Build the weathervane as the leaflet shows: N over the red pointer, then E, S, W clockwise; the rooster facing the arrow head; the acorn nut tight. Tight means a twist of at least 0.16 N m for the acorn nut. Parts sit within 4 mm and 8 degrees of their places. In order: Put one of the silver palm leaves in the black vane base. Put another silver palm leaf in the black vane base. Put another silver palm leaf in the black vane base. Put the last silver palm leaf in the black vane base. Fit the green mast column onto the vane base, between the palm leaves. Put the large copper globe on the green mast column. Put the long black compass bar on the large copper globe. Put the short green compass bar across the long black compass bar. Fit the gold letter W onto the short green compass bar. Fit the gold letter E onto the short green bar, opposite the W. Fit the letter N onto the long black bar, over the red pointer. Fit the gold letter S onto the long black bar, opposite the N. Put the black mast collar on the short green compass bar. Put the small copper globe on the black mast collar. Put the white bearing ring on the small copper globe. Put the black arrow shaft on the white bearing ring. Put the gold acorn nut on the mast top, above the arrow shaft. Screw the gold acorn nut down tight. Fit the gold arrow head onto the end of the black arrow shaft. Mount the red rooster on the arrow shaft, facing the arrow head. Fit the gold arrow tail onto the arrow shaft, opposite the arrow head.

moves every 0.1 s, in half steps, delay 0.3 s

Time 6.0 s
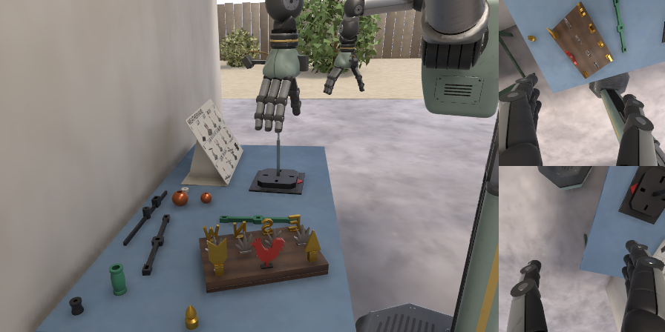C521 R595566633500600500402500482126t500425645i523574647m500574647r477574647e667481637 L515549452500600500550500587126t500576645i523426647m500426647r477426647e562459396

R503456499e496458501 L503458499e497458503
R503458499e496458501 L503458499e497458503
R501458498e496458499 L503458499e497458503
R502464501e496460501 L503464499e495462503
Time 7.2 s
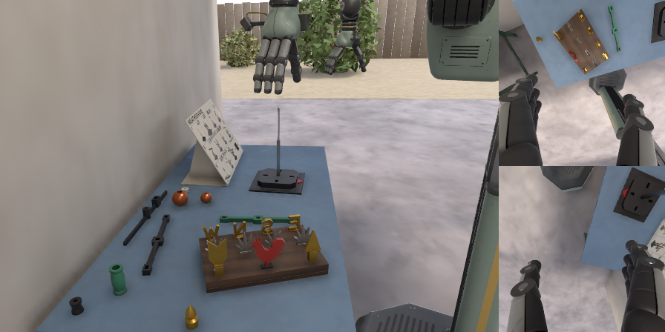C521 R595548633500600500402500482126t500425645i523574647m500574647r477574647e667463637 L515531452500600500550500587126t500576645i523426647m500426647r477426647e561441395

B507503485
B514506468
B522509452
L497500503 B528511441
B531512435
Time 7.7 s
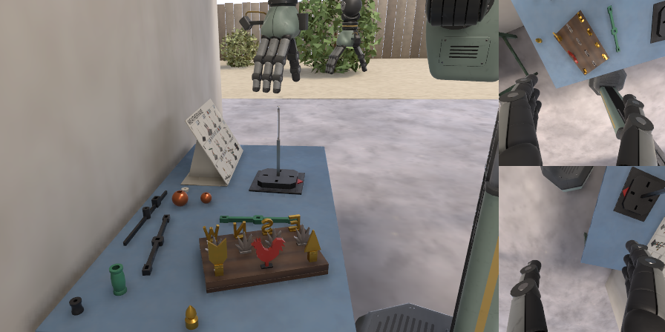C521 R598548634500600500401500485126t500425645i523574647m500574647r477574647e670463636 L513531456500600500552500585126t500576645i523426647m500426647r477426647e554441400

B530512435
B528511441
B522509452
B516507465
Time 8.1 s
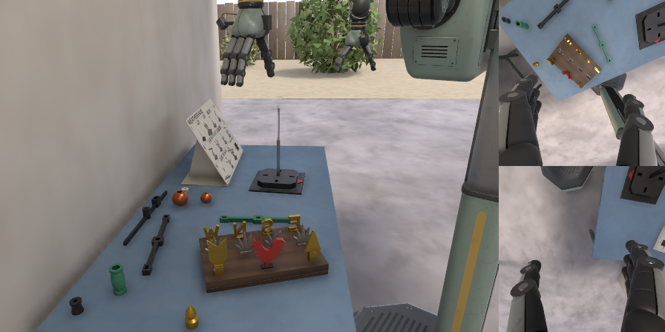C521 R610548644500600500400500503126t500425645i523574647m500574647r477574647e683463632 L494531484500600500567500574126t500576645i523426647m500426647r477426647e524441422

B507503483
hold
hold
hold
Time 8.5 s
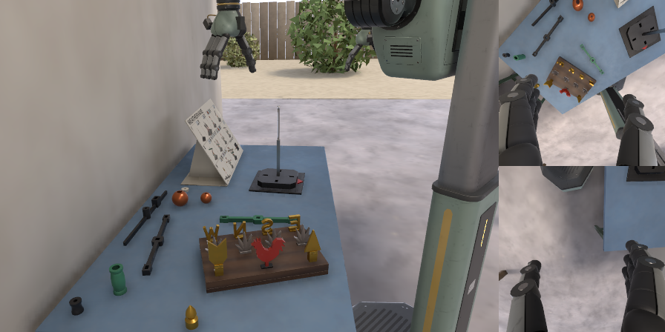C521 R620548649500600500401500516126t500425645i523574647m500574647r477574647e690463629 L484531506500600500576500565126t500576645i523426647m500426647r477426647e509441437

hold
hold
L497508495500496500500t500499500
L498516485500492500500t500495502i500503501m500503501r500503501e504496499
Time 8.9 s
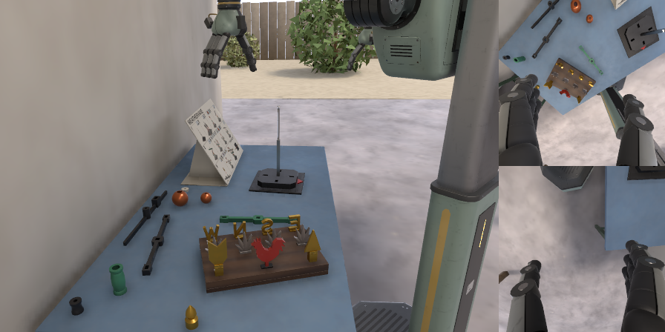C521 R622548648500600500401500517126t500425645i523574647m500574647r477574647e690463629 L486531505500600500576500565126t500576645i523426647m500426647r477426647e509441437

L495530469499486497500t500499500i500502500m500502500r500502500e510488501
L488544457499480497500t500496500i500505500m500505500r500505500e503498497
L482556448497474497500t500494499i500507499m500507499r500507499e490524484
L480566443497470497500t500491500i500509500m500509500r500509500e484540478
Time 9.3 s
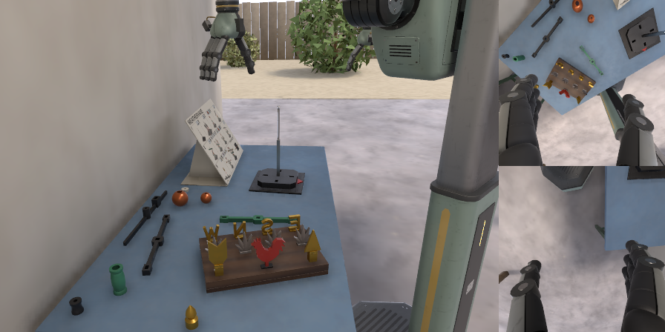C521 R621548649500600500401500516126t500425645i523574647m500574647r477574647e690463629 L484534504501600500573500568126t500574646i523427647m500427647r477427647e510440436

L479570441497468497500t500490500i500510500m500510500r500510500
L479570439497468497500t500491500i500510500m500510500r500510500
L481570440497470497500t500493499i500511500m500511500r500511500
L483570440497470497500t500494499i500511500m500511500r500511500
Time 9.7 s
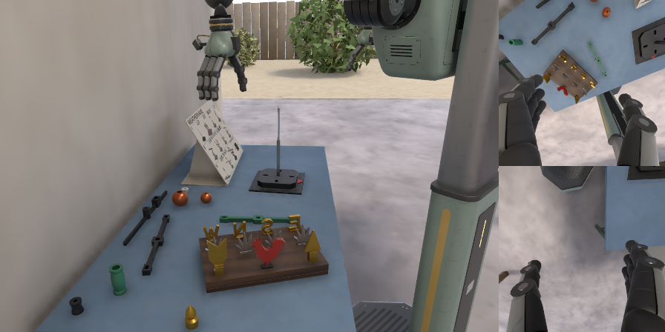C521 R621548649500600500401500517126t500425645i523574647m500574647r477574647e690463629 L480547493504600498558499581112t500566646i523436647m500436647r477436647e508448431

L484568443497468497500t500494499i500511500m500511500r500511500
L486570443499468497500t500493500i500511500m500511500r500511500
L486572443499470497500t500492500i500511500m500511500r500511500
L487574446499470496500t500491500i500510500m500510500r500510500
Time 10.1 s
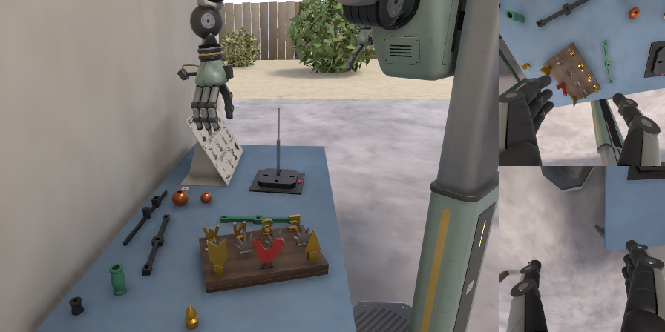C521 R621548649500600500401500516126t500425645i523574647m500574647r477574647e690463629 L476563480508600497537500593091t500558645i523450647m500450647r477450647e506456427

L486574450499470496500t500490500i500510500m500510500r500510500
L486574452499472497500t500490500i500505500m500505500r500505500
L490580457499472497500t500490500i500505500m500505500r500505500
L494580467499476497500t500490500i500505500m500505500r500505500
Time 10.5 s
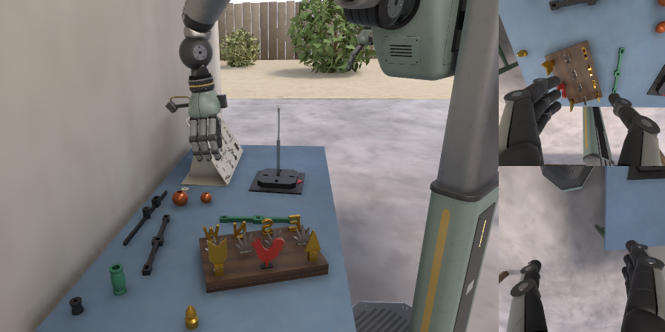C521 R621548649500600500401500516126t500425645i523574647m500574647r477574647e690463629 L472579468512599499514499599070t500549645i523462647m500462647r477462647e504464425

L498582472499478497500t500489500i500505500m500505500r500505500
L503586476501480498500t500489500i500505500m500505500r500505500
L505578485501482498500t500495499i500504499m500504499r500504499
L507568485501486498500t500487497i500509498m500509498r500509498
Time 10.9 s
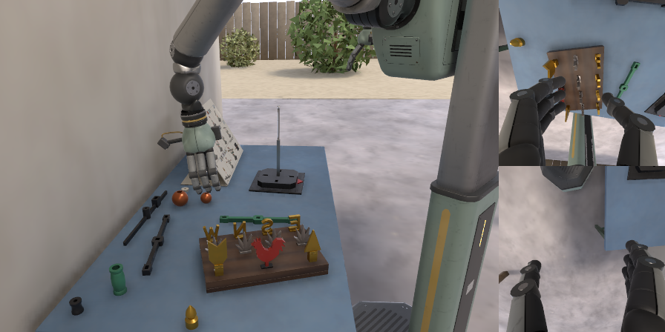C521 R621548649500600500401500516126t500425645i523574647m500574647r477574647e690463629 L470597460515599501494500600052t500538645i523468647m500468647r477468647e501476424

L504546489500490500500t500498500i500502500m500502500r500502500
L502526494500494500500t500496499i500501500m500501500r500501500
Lt500502501i500497501m500497501r500497501
L504500499
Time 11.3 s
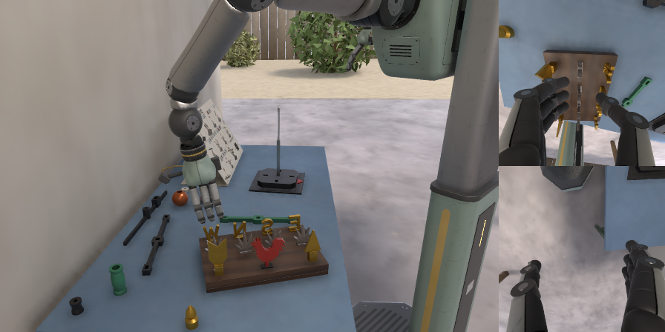C521 R621548649500600500401500516126t500425645i523574647m500574647r477574647e690463629 L471614456518598503482500598035t500528644i523475646m500475646r477475646e499487424

hold
hold
hold
hold
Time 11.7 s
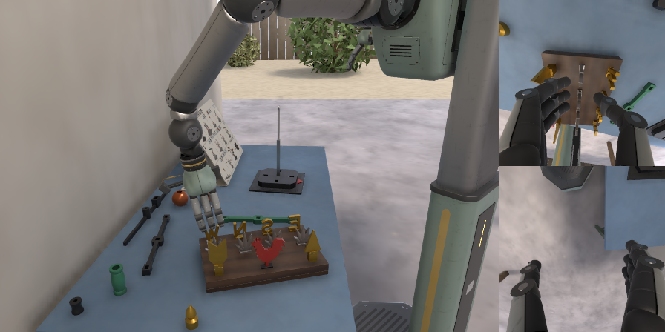C521 R621548649500600500401500516126t500425645i523574647m500574647r477574647e690463629 L471616455518598504480500598037t500528645i523474647m500474647r477474647e499489424

hold
hold
L504496499
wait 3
L503506499t500499500i500501500m500501500r500501500
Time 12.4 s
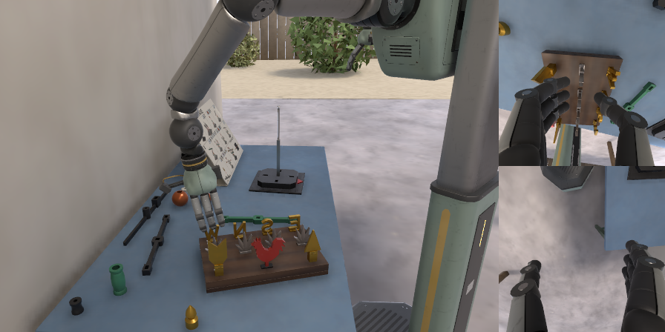C521 R621548649500600500401500516126t500425645i523574647m500574647r477574647e690463629 L471616455518598504480500598038t500528645i523473647m500473647r477473647e499488424

L503514499
L503526499t500497500i500502500m500502500r500502500
L503536499t500499500
L504548501t500498500
L502552501t500493498i500504499m500504499r500504499
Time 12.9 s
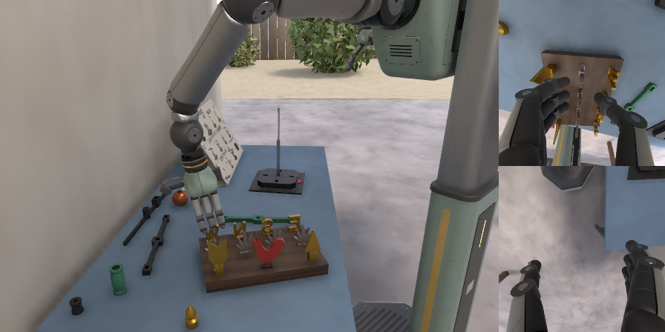C521 R621548649500600500401500516126t500425645i523574647m500574647r477574647e690463629 L471618455518598504480500598037t500528645i523474647m500474647r477474647e499490424

L502550501t500499500i500501500m500501500r500501500
L502544501t500496499i500503499m500503499r500503499
L504530499t500501501i500500501m500500501r500500501
L504516499t500499500i500501500m500501500r500501500
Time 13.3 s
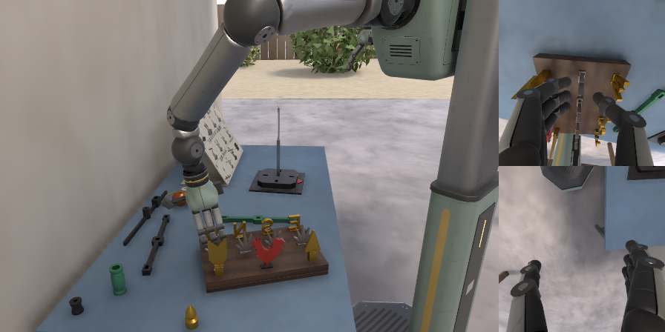C521 R621548649500600500401500516126t500425645i523574647m500574647r477574647e690463629 L471629455518598504480500598030t500524644i523477646m500477646r477477646e499503425

L503506499t500495499i500503500m500503500r500503500
Lt500501501i500501500m500501500r500501500
hold
Lt500503501i500499500m500499500r500499500
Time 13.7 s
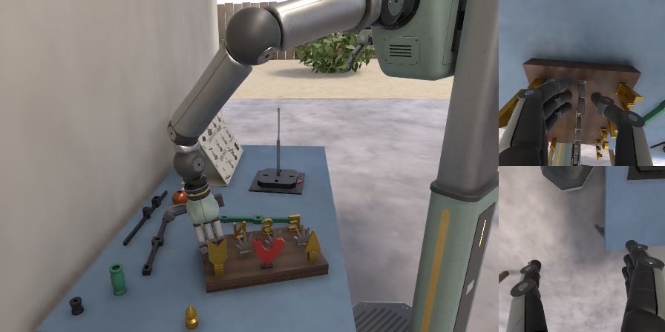C521 R621548649500600500401500516126t500425645i523574647m500574647r477574647e690463629 L471635455518598504480500598028t500523644i523477646m500477646r477477646e500508426

Lt500499500i500501500m500501500r500501500
Lt500495500i500505500m500505500r500505500
hold
Lt500495500i500505500m500505500r500505500
Lt500495500i500505500m500505500r500505500
Lt500495500i500505500m500505500r500505500
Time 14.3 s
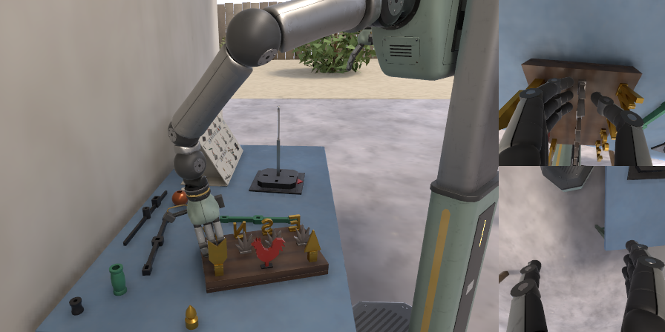C521 R621548649500600500401500516126t500425645i523574647m500574647r477574647e690463629 L471636455518598504480500598023t500521645i523481646m500481646r477481646e500508426

Lt500495500i500505500m500505500r500505500
Lt500495500i500505500m500505500r500505500
Lt500495500i500505500m500505500r500505500
Lt500500499i500502500m500502500r500502500
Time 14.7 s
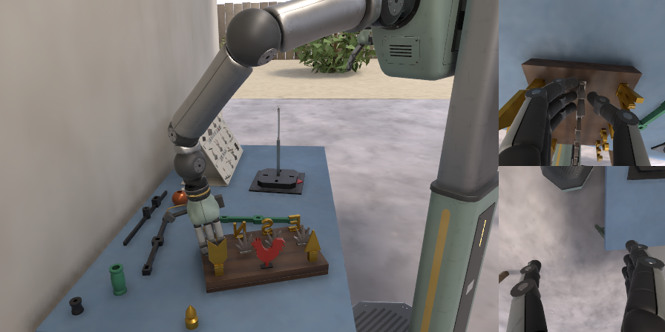C521 R621548649500600500401500516126t500425645i523574647m500574647r477574647e690463629 L471636455518598504480500598012t500516645i523487647m500487647r477487647e500508426

Lt500491496i500504498m500504498r500504498
Lt500482491i500508496m500508496r500508496
Lt500476487i500512494m500512494r500511494
Lr500511495
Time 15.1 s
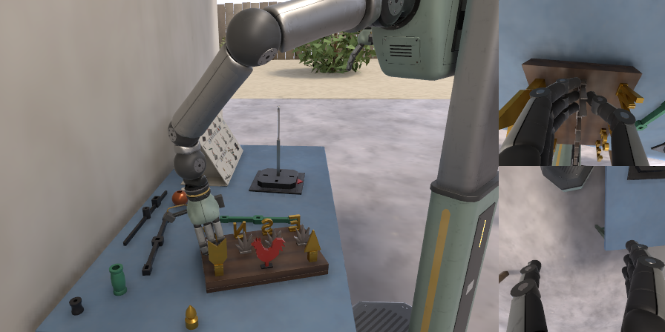C521 R621548649500600500401500516126t500425645i523574647m500574647r477574647e690463629 L471635455518598503480500598008t500515645i523489647m500489647r477489647e500508426

Lt500478488r500512495
hold
Lt500478489
L502496501
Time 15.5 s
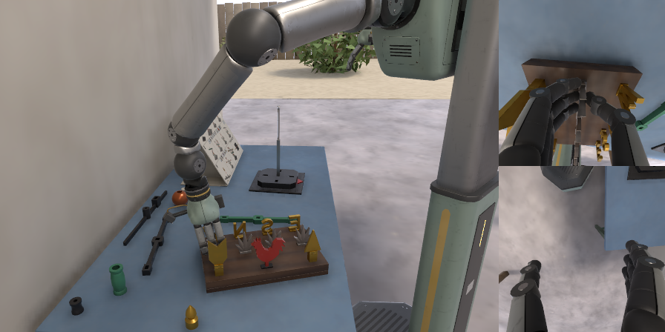C521 R621548649500600500401500516126t500425645i523574647m500574647r477574647e690463629 L471636455518598503480500598004t500512644i523490646m500490646r477490646e500508426

L502488501
L502478501
L503462499
L501444498
L501430498
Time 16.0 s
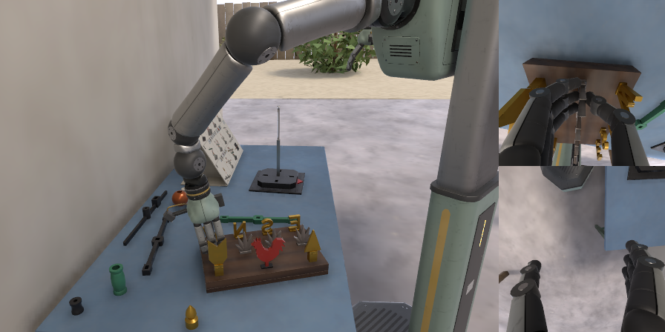C521 R621548649500600500401500516126t500425645i523574647m500574647r477574647e690463629 L471634456518598503480500598004t500512644i523490646m500490646r477490646e499506425

L504424499
L508424509499500502500
L511430524500502500500
L514452548500504500500
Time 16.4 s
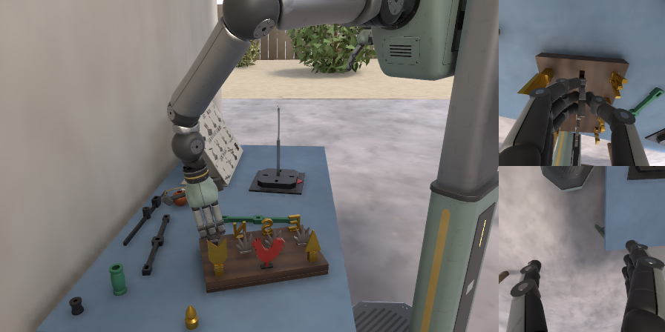C521 R621548649500600500401500517126t500425645i523574647m500574647r477574647e690463629 L471620455517598503480500598004t500512644i523490646m500490646r477490646e499492424

L517478566500506500500
L521492574500506500500
L522498576500506500500
L525500575501508498500
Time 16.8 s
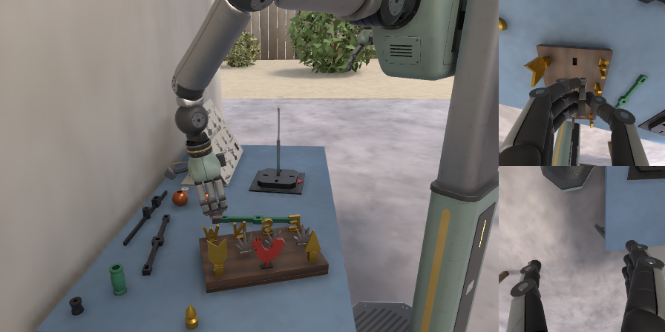C521 R621548649500600500401500517126t500425645i523574647m500574647r477574647e690463629 L474610465517599503483500599004t500512644i523490646m500490646r477490646e499486424

L525498575501508498500
L525498575500506500500
L523500574500506500500
L521500575500506500500
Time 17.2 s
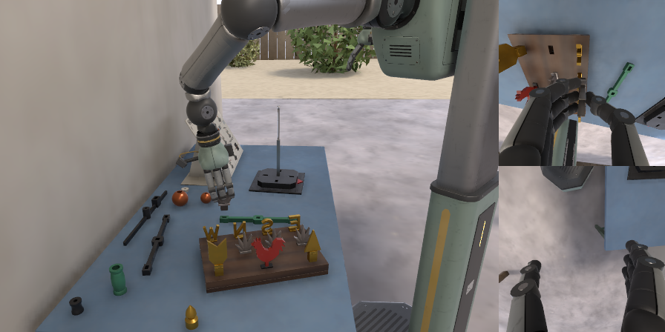C521 R621548649500600500401500516126t500425645i523574647m500574647r477574647e690463629 L478609482517598502488500599004t500512644i523490646m500490646r477490646e498500426

L519502573500506500500e486558550
L521502574500508500500e481540555
L521502574499508502500e480532559
L522502572500506500500e481526561
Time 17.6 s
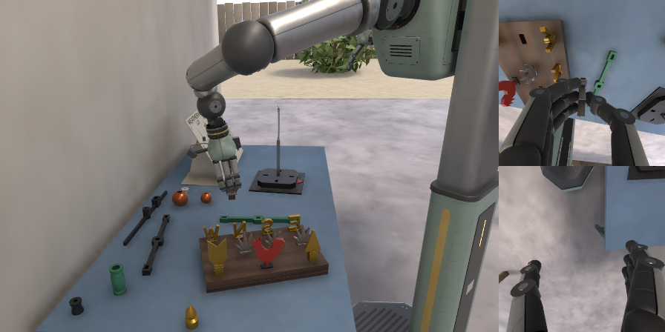C521 R621548649500600500401500516126t500425645i523574647m500574647r477574647e690463629 L483610498518598501493500600004t500512644i523490646m500490646r477490646e496515434

L522500572500506500500e482520564
L524502572500506500500e481516567
L526504573500506500500e483510568
L523500574502506501500e484506572
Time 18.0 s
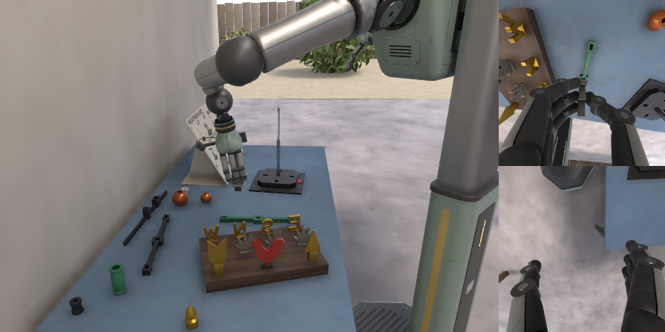C521 R621548649500600500401500516126t500425645i523574647m500574647r477574647e690463629 L487611515517598500498500600004t500512644i523490646m500490646r477490646e492521447

L523498574502506501500e485500575
L523500574500508500500e486496579
L524500577500508500500e488492584
L524502577500506500500e490490585
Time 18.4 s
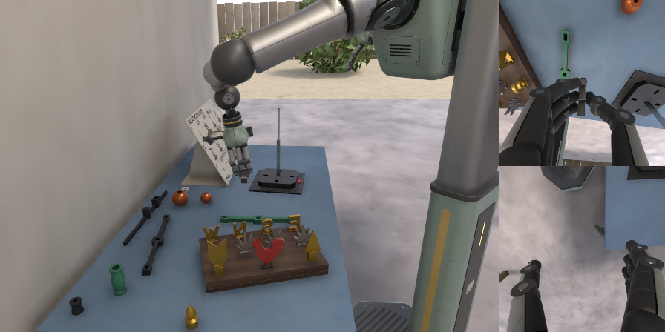C521 R621548649500600500401500516126t500425645i523574647m500574647r477574647e690463629 L492611531517598500503500600004t500512644i523490646m500490646r477490646e488522462

L523502574501506503500e495486584
L524500570502506501500e500482582
L524500570500506500500e503480585
L524504570500506500500e508480588
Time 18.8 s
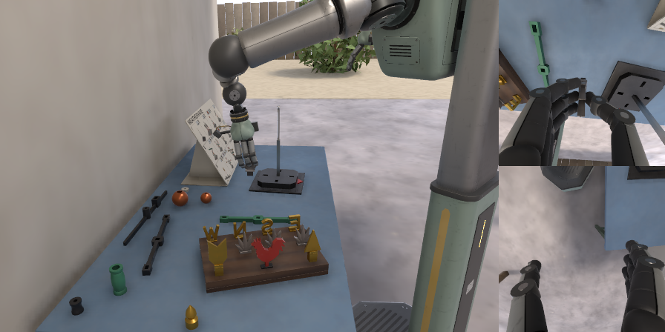C521 R621548649500600500401500516126t500425645i523574647m500574647r477574647e690463629 L497612548517599498508500600004t500512644i523490646m500490646r477490646e486519480

L523506574502506501500e514480590
L521508574502506501500e521490586
L523512568500506500500e529504582
L526514571500506500500e534500586
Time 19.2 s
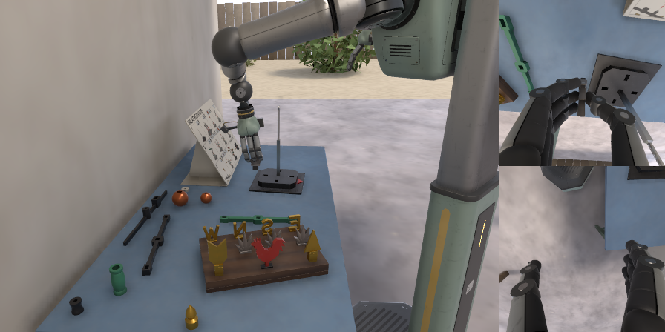C521 R621548649500600500401500516126t500425645i523574647m500574647r477574647e690463629 L502613565517598498513500599004t500512644i523490646m500490646r477490646e488515499

L524518570501506503500e540498588
L521518574501506503500
L520520569500506500500
L518528550
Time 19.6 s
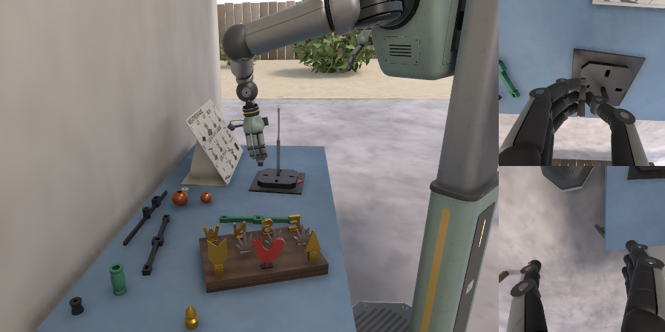C521 R621548649500600500401500516126t500425645i523574647m500574647r477574647e690463629 L507617581517599497518500598004t500512644i523490646m500490646r477490646e495514516

L516534530502502501500
L509530511502502501500
L504518501t500479490i500513495m500513495
L503508497
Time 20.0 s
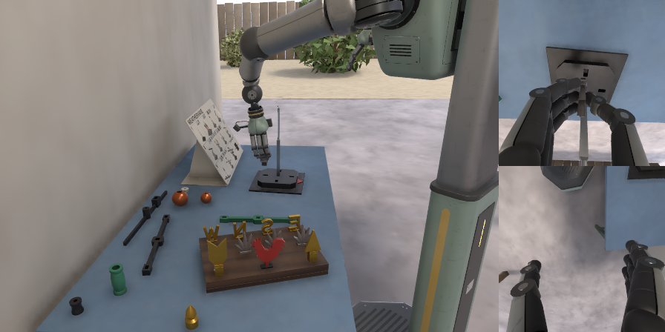C521 R621549649500600500401500516126t500425645i523574647m500574647r477574647e690463629 L511623593517598496521500598004t500512644i523490646m500490646r477490646e505518530

hold
hold
hold
hold
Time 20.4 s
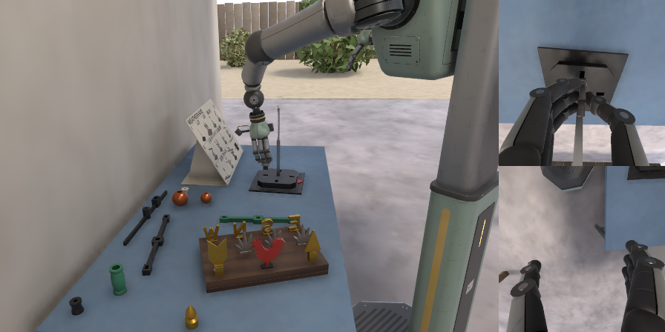C521 R621548649500600500401500516126t500425645i523574647m500574647r477574647e690463629 L511626593517599496521500598004t500512644i523490647m500490646r477490646e507519532

L499498496
L498498493
hold
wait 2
L501500496
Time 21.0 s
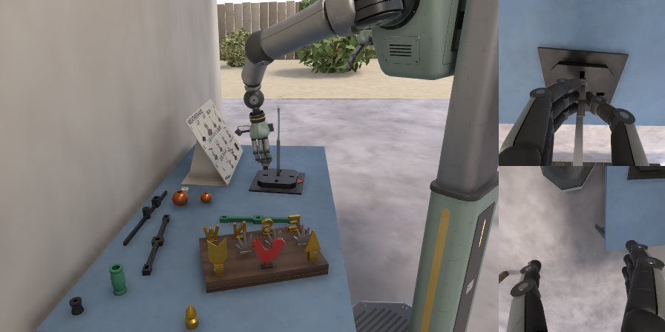C521 R621548649500600500401500517126t500425645i523574647m500574647r477574647e690463629 L511626593517599496521500598004t500512644i523490647m500490646r477490646e507519531

L501504496
L503508499
L503508499
L501508496
L499508496
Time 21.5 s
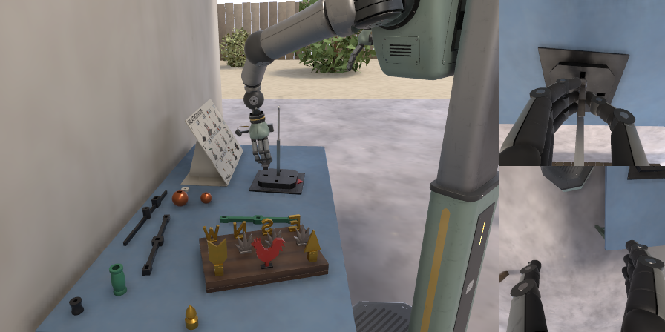C521 R621548649500600500401500516126t500425645i523574647m500574647r477574647e690463629 L511627593517599496521500598004t500512644i523490647m500490646r477490646e508520532

L501510496
L501510496
L501508496
L501506498
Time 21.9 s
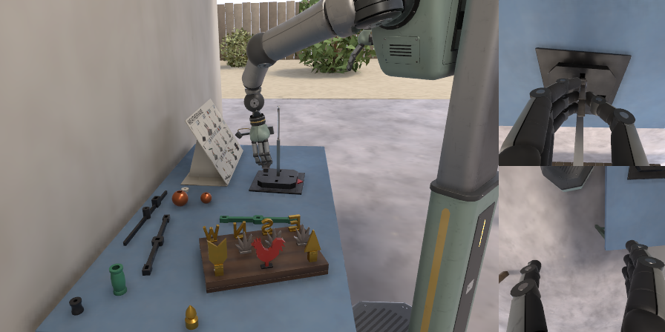C521 R621548649500600500401500517126t500425645i523574647m500574647r477574647e690463629 L511630593517599496521500598004t500512644i523490647m500490646r477490646e509521532

L501506498
L499504496
L499504496
L499506496
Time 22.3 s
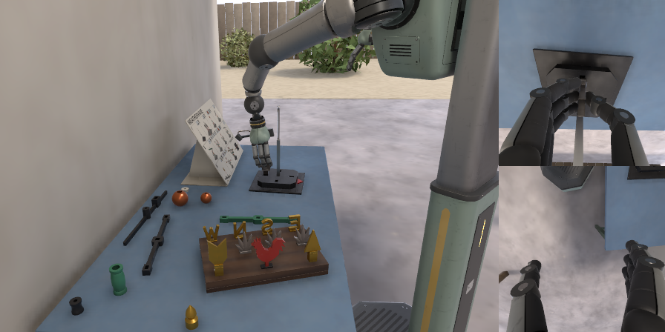C521 R621548649500600500401500516126t500425645i523574647m500574647r477574647e690463629 L511632593517599496521500598004t500512644i523490647m500490646r477490646e511523533

L499508496
L502510494
L501498496
hold
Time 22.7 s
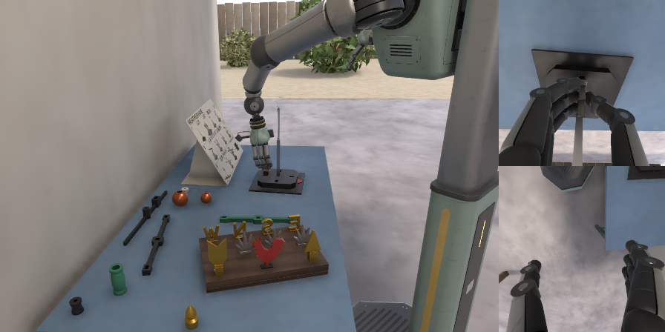C521 R621548649500600500401500516126t500425645i523574647m500574647r477574647e690463629 L511632593517599496521500598004t500512644i523490647m500490646r477490646e511523534

hold
hold
hold
Lt500480490i500514494m500513494
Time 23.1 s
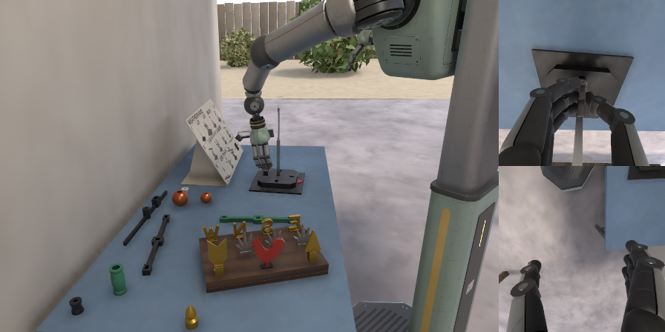C521 R621548649500600500401500516126t500425645i523574647m500574647r477574647e690463629 L511632594517598496521500598004t500512644i523490647m500490646r477490646e511523533

hold
L500498494
L498496493
L496498492
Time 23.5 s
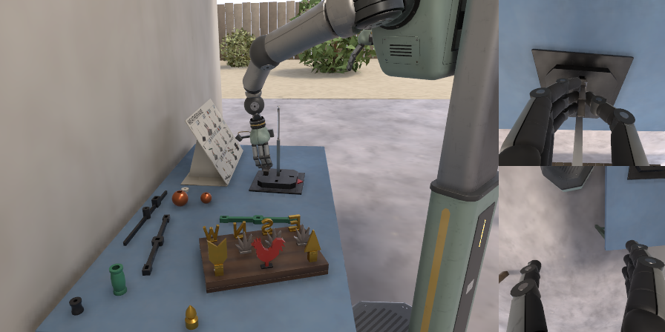C521 R621548649500600500401500516126t500425645i523574647m500574647r477574647e690463629 L511632593517599496521500598004t500512644i523490647m500490646r477490646e511523533

L496498492
hold
L501500496
hold
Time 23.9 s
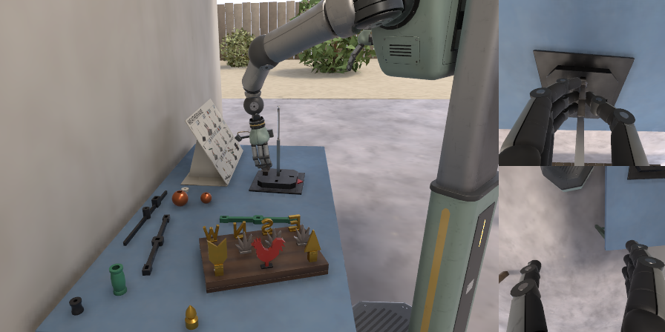C521 R621548649500600500401500516126t500425645i523574647m500574647r477574647e690463629 L511632593517599496521500598004t500512644i523490647m500490646r477490646e510523532

L501502498
L499502497
L499502496
L501502496
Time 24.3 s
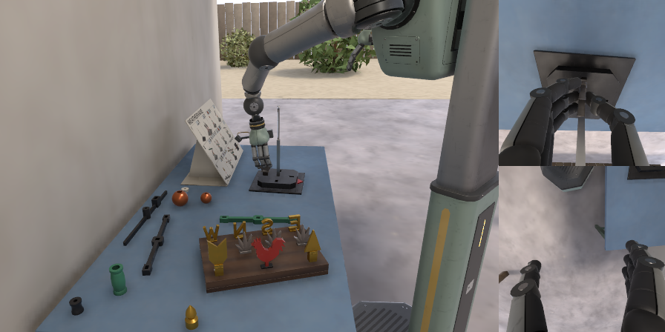C521 R621548649500600500401500516126t500425645i523574647m500574647r477574647e690463629 L511633593517599496521500598004t500512644i523490647m500490646r477490646e510523533

L501504496
L499504497
L499504497
L501504496
